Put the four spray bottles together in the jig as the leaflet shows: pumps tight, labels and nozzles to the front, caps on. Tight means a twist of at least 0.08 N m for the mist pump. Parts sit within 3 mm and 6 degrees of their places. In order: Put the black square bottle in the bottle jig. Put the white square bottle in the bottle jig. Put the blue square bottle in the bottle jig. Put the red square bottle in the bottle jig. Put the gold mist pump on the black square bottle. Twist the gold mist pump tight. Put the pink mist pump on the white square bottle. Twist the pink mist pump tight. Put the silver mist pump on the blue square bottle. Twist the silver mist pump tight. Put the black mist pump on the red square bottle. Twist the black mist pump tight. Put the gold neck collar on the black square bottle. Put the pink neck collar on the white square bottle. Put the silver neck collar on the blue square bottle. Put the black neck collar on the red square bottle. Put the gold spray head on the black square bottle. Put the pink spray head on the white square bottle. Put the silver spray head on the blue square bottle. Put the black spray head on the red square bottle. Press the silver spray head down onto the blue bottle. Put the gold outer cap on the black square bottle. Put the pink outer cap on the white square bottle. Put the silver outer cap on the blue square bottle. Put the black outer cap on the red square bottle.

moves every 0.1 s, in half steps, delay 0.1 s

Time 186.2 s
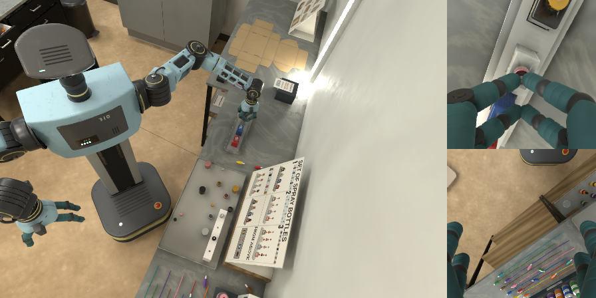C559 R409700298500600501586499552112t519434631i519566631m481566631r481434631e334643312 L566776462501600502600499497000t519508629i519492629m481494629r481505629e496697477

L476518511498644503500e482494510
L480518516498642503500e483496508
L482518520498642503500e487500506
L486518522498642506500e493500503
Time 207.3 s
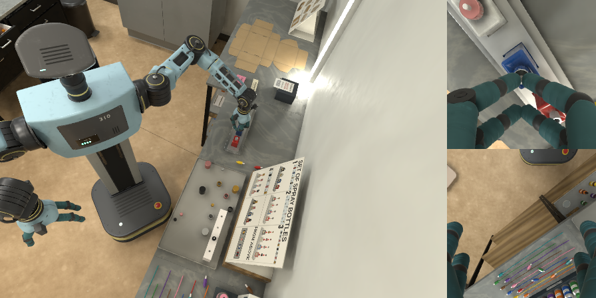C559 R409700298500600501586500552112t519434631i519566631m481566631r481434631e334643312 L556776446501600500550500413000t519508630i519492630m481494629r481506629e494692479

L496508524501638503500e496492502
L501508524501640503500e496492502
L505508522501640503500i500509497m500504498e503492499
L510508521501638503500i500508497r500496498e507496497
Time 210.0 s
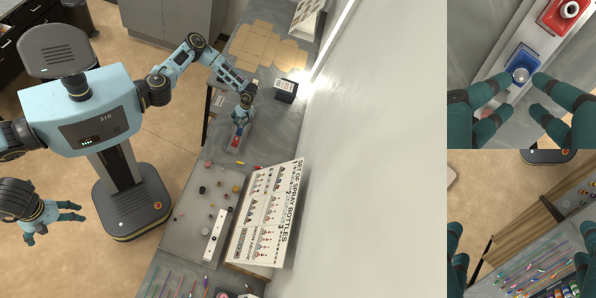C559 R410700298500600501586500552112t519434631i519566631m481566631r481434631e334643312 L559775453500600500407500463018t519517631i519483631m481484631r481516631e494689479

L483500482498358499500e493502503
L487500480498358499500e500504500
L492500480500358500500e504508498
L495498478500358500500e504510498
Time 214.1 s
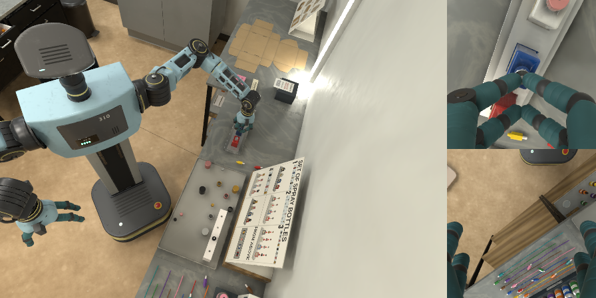C559 R409700298500600501586499552112t519434631i519566631m481566631r481434631e334643312 L560776444501600501600499497000t519508630i519492629m481494629r481506629e497694477

L480518513498640503500e488492507
L482518517498640503500e488490507
L485518519498640503500e492490504
L488518521499640504500e492490504
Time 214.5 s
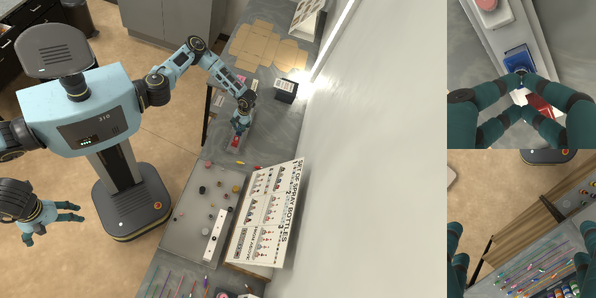C559 R409700298500600501586499552112t519434631i519566631m481566631r481434631e334643312 L557776445502600501566500425000t519508630i519492629m481494629r481506629e495692479

L493518524499642504500e496494502
L498518525499642504500e500498500
L503518524499642504500t500493497i500513495m500508496r500492496e507496497
L507518522502638504500e507496497
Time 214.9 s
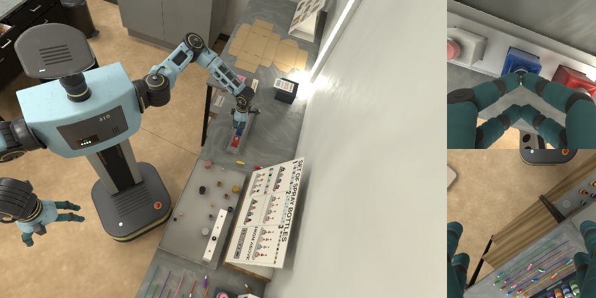C559 R409700298500600501586499552112t519434631i519566631m481566631r481434631e334643312 L556776449502600500491500400000t519507629i519491630m481494629r481506629e493690480

L510518518502624504500e513498494
L510518514502602504500e513500494
L507518507502566504500e513500494
L505518503e511504495
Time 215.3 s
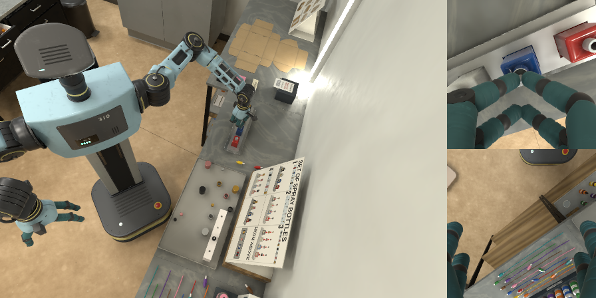C559 R409700298500600501586499552112t519434631i519566631m481566631r481434631e334643312 L557776452502600500428501431000t520507629i519491630m481494629r481506629e493689480

L502518501502514504500
hold
Li500514494m500509495r500491495
hold
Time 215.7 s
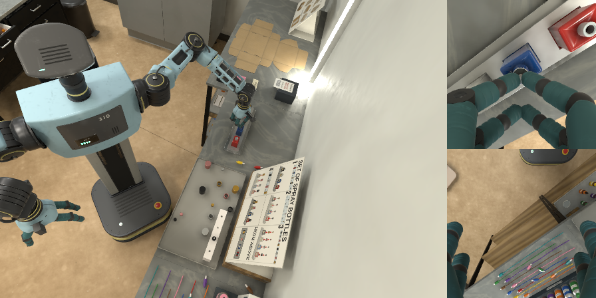C559 R409700298500600501586499552112t519434631i519566631m481566631r481434631e334643312 L557776453502600499419501442000t520507629i519491629m481494629r481506629e493689480

L501514498t499496498i500510496m500505497r500495497
L501504498t499511502i500494501m500490502r500510502
L501500498t499525502i500475502m500472503r500528503
L501498498t499531502i500468502m500467502r500533502
L500490500t499523500i500469501
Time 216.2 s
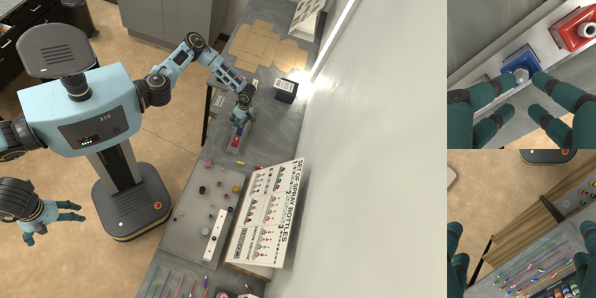C559 R410700298500600501586500552112t519434631i519566631m481566631r481434631e334643312 L558777453501600500418501442027t519524631i519480631m481479631r481521631e493689479

L497478501i500485500m500486500
L493468493500498500500
L491462477500496500500i500499500r500502500
L485464447500488500500m500499500
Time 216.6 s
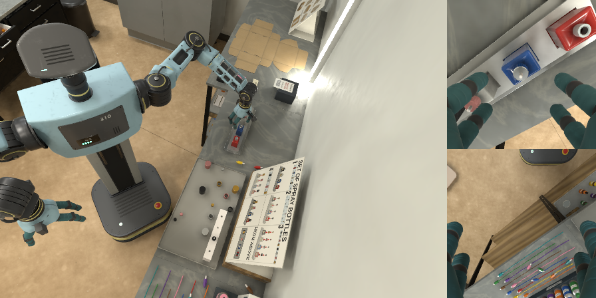C559 R410700298500600501586500552112t519434631i519566631m481566631r481434631e334643312 L557773452501600500418501442064t519540631i519459631m481460631r481540631e493688480

L477472411500480500500e515496495
L469480379499472502500e528504487
L464486359499468502500e546508478
L461488348499464502500e560508468
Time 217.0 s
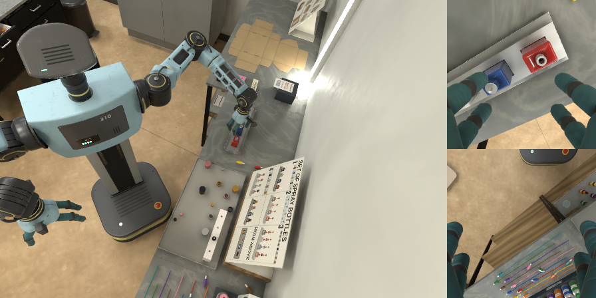C559 R410700298500600500586500552112t519434631i519566631m481566631r481434631e334643312 L554769437500600500426500433065t519540631i519459631m481460631r481540631e494687479

L459492344500464500500e571508458
L459492341498462499500e580510445
L458494343498462499500e586510432
L458494343498462499500e590506418
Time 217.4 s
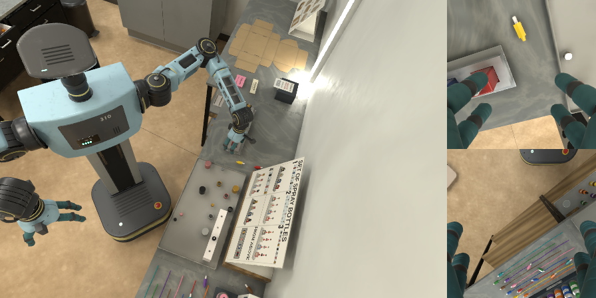C559 R410700298500600500586500552112t519434631i519566631m481566631r481434631e334643312 L548767410500600501442501419065t519540631i519459631m481460631r481540631e506688472

L458494343497462501500e591504402
L459494341497462501500
L459496341497462501500
L458496343498462499500
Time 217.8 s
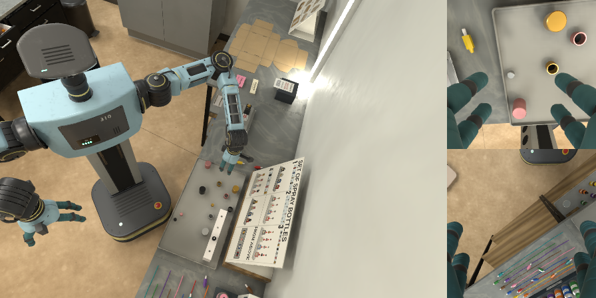C559 R410700298500600500586500552112t519434631i519566631m481566631r481434631e334643312 L541767383500600501461501408065t519540631i519459631m481460631r481540631e522689457

L458498343498464499500
L458498343497464501500
L459500341497462501500e531496341
L459500341497462501500
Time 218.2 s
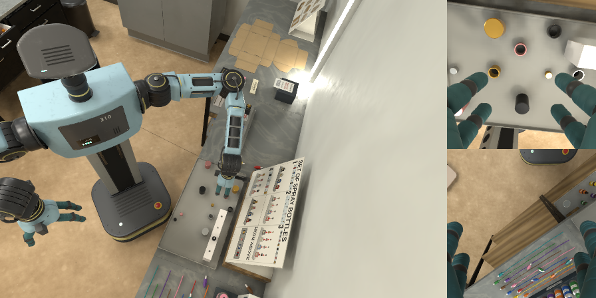C559 R410700298500600500586500552112t519434631i519566631m481566631r481434631e334643312 L535767357500600501482501402065t519540631i519459631m481460631r481540631e533689433

L460500339498462499500
L460502342497462498500
L459506344497462498500
L461508355497466498500
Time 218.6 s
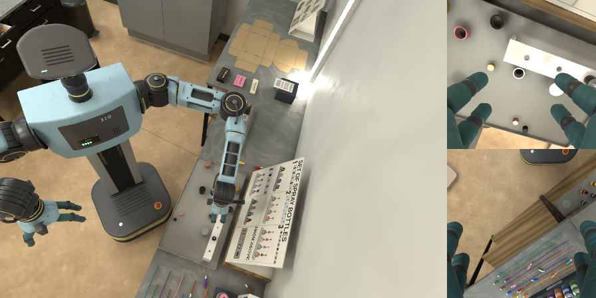C559 R410700298500600500586500552112t519434631i519566631m481566631r481434631e334643312 L529767330500600501504501400065t519540631i519459631m481460631r481540631e534689406

L465510371497470498500
L474516401496476499500
L485522440
L494522472
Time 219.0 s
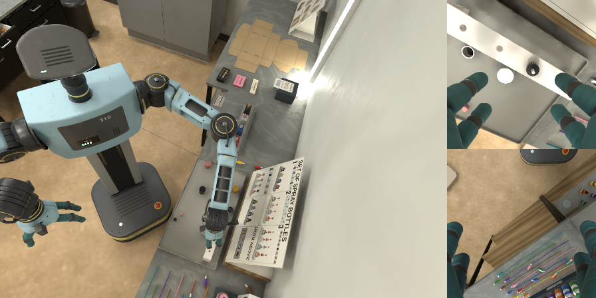C559 R409700298500600501586500552112t519434631i519566631m481566631r481434631e334643312 L523769309500600501520501402065t519540631i519459631m481460631r481540631e526692384

L500514493498496499500
L502506501498498499500
hold
hold
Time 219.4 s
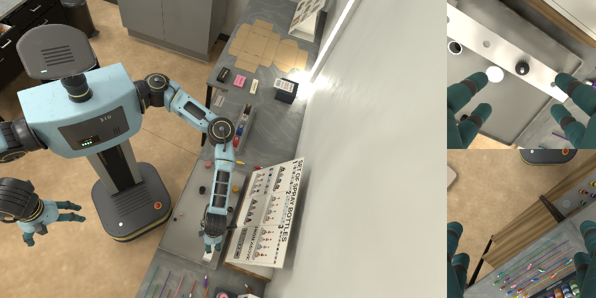C559 R409700298500600501586500552112t519434631i519566631m481566631r481434631e334643312 L523772307500600500522500403065t519540631i519459631m481460631r481540631e524694380

hold
hold
L502500504
hold
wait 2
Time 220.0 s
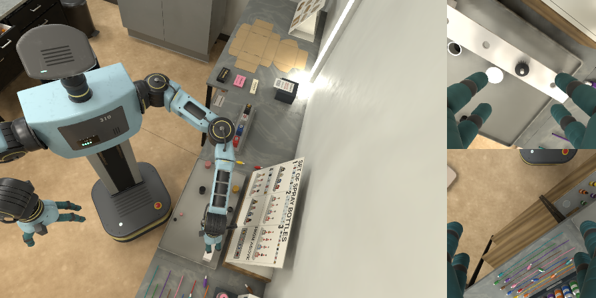C559 R409700298500600501586500552112t519434631i519566631m481566631r481434631e334643312 L523772307500600500522500403065t519540631i519459631m481460631r481540631e524694381

hold
L500514500500494500500t500488500i500512500m500512500r500488500
L500532500500488500500
L500540500500488500500t500488500i500512500m500512500r500488500
L500536500500490500500t500488500i500512500m500512500r500488500
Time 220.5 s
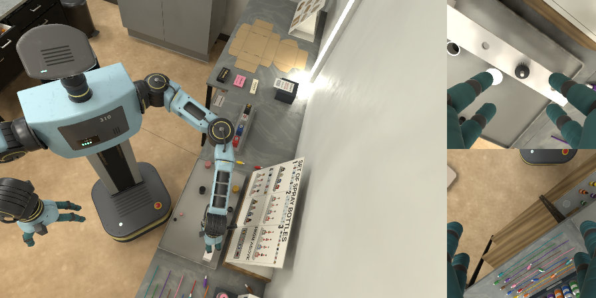C559 R409700298500600501586500552112t519434631i519566631m481566631r481434631e334643312 L523774307500600500525500403049t519532631i519467631m481467631r481533631e524696380

L500522500t500488500i500512500m500513500r500488500
Lt500488500i500513500m500513500r500488500
Lt500499500i500504499m500503499r500497500
Lt500496499i500508498m500508498r500493498
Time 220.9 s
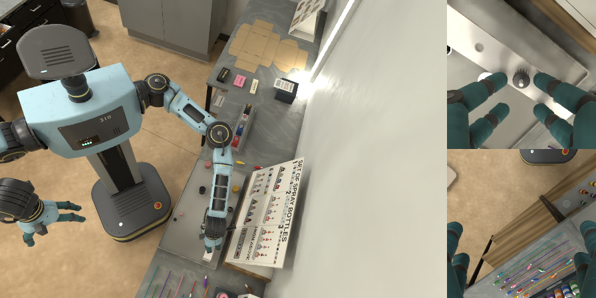C559 R409700298500600501586500552112t519434631i519566631m481566631r481434631e334643312 L523779306500600500529500404021t519517631i519480631m481481632r481519631e522698379

Lt500496500i500505500m500505500r500496500
Lt500496499i500505499m500506499r500495499
Lt500493497i500511496m500510496r500490496
L498498503t500489495i500518492m500515492r500484493
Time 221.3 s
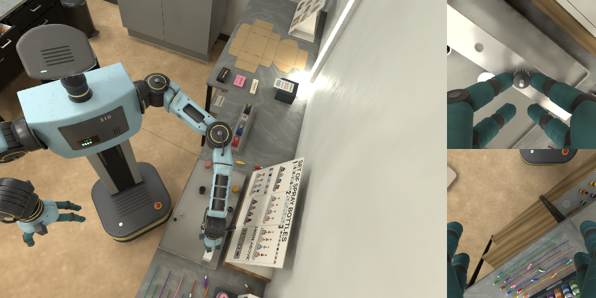C559 R409700298500600501586500552112t519434631i519566631m481566631r481434631e334643312 L523779306500600500529500404014t519515631i519485631m481487631r481514630e522698379

L498486503
L499470502t500489496i500519492m500510496r500490496
L499444502
L501422503
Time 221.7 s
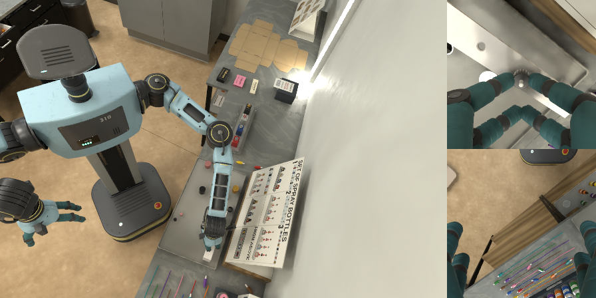C559 R409700298500600501586500552112t519434631i519566631m481566631r481434631e334643312 L523777307500600500529500404011t519513630i519486630m481494627r481506627e523697379

L502416511500496500500
L505422522500486500500
L515442550500464500500e529464548
L526462584502438501500
